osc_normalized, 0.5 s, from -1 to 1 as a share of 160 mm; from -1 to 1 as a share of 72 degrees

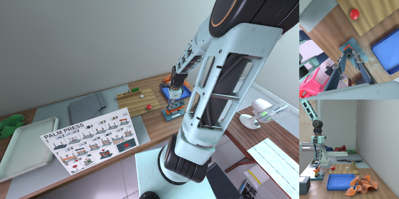R 377 -117 153, 0 0 -100, 98 -21 0, 26. Base. Camera -6 119 736, 62 -13 -78, -21 -98 0

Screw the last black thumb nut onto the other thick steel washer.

[0.000, 0.000, 0.000, 0.000, 0.001, -0.232, 1.00, 0.000, 0.000, 0.000]
